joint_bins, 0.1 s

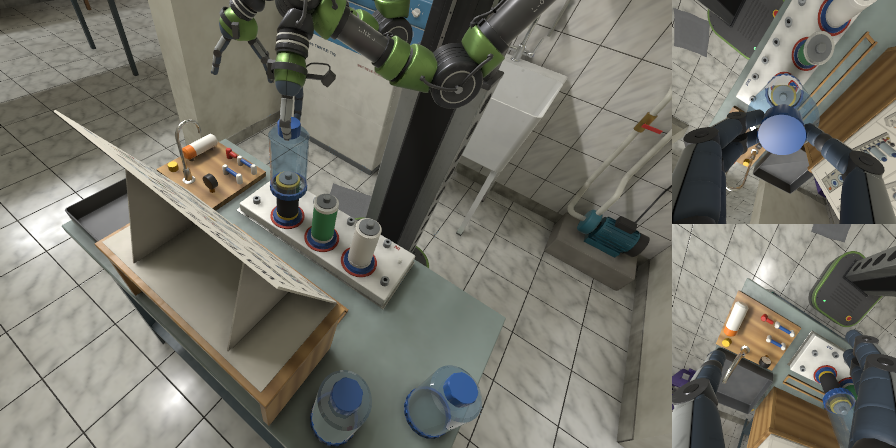R joints 36 -19 134 -11 -77 -165, 319 -420 304, 0 0 -100, -61 79 0, 126, tips 0 -75 145, 12 74 146, -12 74 146. L joints -53 22 93 -42 -106 -109, 443 -142 332, 0 -1 -100, 84 55 0, 39, tips 0 28 144, 12 -29 146, -12 -28 146. Torso joints 841. Base. Camera 907 275 750, -57 -32 -76, -60 79 12

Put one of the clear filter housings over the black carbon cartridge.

128 128 128 128 128 128 255 128 128 128 128 128 128 128 128 128 128 130 119 129 124 143 50 128 128 128 128 128 128 128 128 128 128 128 128 128
